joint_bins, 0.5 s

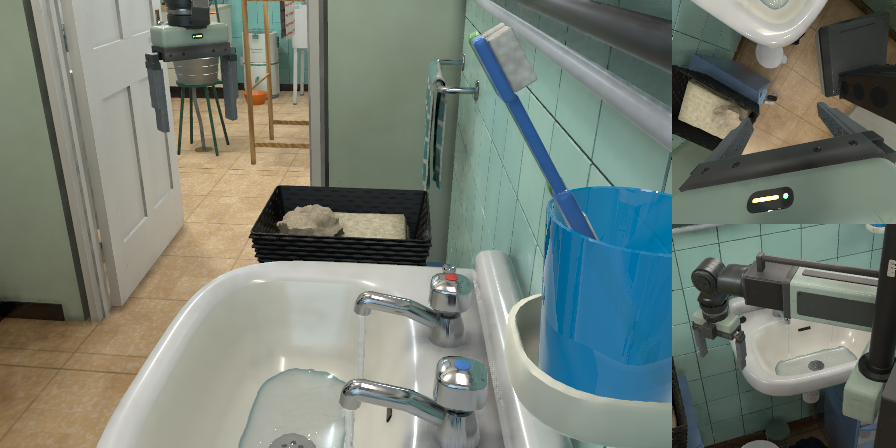R joints -98 74 0 -90 98, -28 589 265, 0 0 -100, 0 -100 0, 110. Torso joints 821. Camera 879 150 508, -72 57 -40, 62 78 0

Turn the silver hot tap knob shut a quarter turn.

128 128 128 128 128 255 110
